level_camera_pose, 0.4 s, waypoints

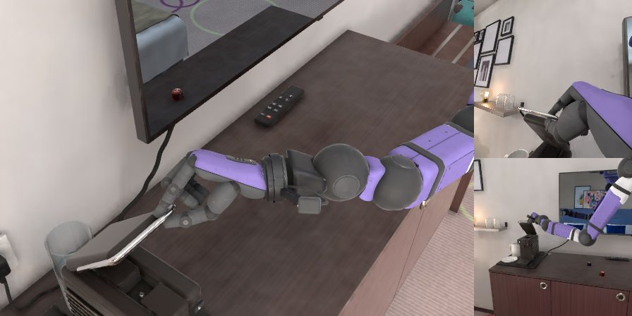R -93 505 461, -75 54 -39, -67 -64 39, 0, tips 16 39 120, 17 56 121, 6 34 83, -8 30 75, -17 31 66. Camera 1779, 0 66 75, 100 0 0
R477626365425554461433436539000t500500500i500500500m500500500r500500500l500500500

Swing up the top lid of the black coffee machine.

R463615375430553453429451550004t498491503i499504501m500503504r500501504l500501504
